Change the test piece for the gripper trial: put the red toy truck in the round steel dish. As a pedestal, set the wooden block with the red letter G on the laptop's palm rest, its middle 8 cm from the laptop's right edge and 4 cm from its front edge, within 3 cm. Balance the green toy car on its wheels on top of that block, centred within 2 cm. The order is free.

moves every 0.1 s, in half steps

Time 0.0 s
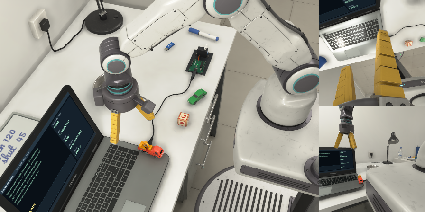C550 R466708407500600500535500594101e522613416

R500500502500500500461
R507510507500502500500
R514526514500504500500
R522544523500506500500
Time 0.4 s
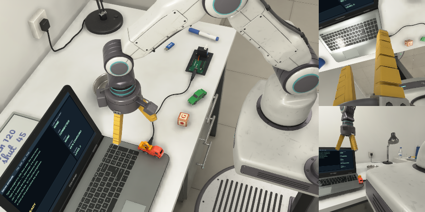C550 R468712409500600500537500593098e522613416

R529556530500508500500
R531566534500508500500
R534574535500510500500
R534578535500510500500
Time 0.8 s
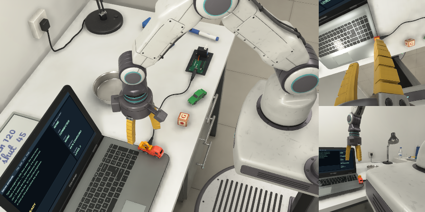C550 R474726415500600500542500591072e518616419

R533580534500508502500
R528576528500506502500
R524568523500504500500
R517556518
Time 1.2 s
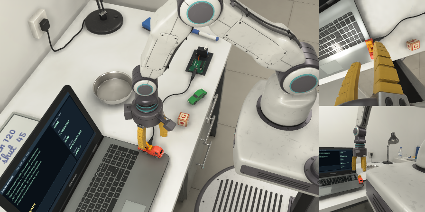C550 R480743421500600500547500588062e511623422

R512544512
R507528507
hold
hold
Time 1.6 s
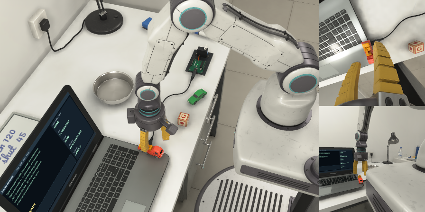C550 R481749423500600500547500588062e508628423

hold
R502500500
R500506502
R498524502
R497542505500498500500
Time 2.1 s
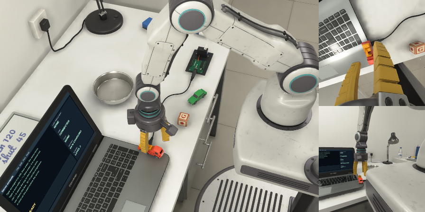C550 R481752423500600500547500588062e507629423

R499550504
R500546502
R500534502
R500522502500500502460
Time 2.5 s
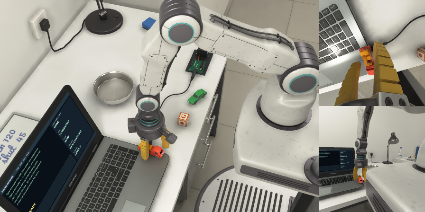C550 R481762423501600500546500589062e502638423

R498510498500500502460
R499502496500500500460
R500500498
hold
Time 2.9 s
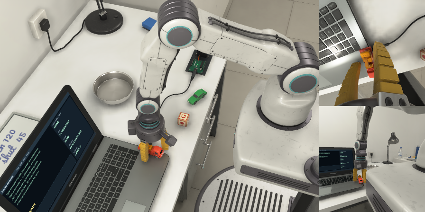C550 R481763422500600500546500589060e501639423

R500500502500500500460
R500498502500500500464
hold
hold
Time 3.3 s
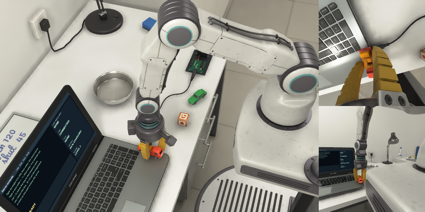C550 R480763422500600500546500589039e501639423

hold
hold
hold
R502498502
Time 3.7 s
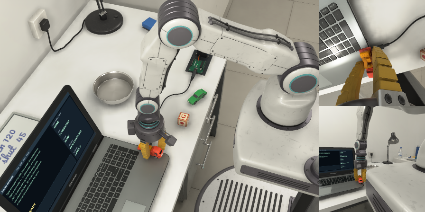C550 R480763422500600500546500589037e501639423

R502486502
R500470500
R500456502
R499450504
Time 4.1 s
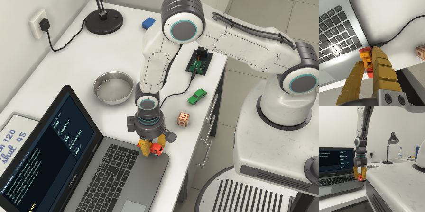C550 R480757422500600500546500589037e504634423

R496458513
R493470519
R494484515
hold
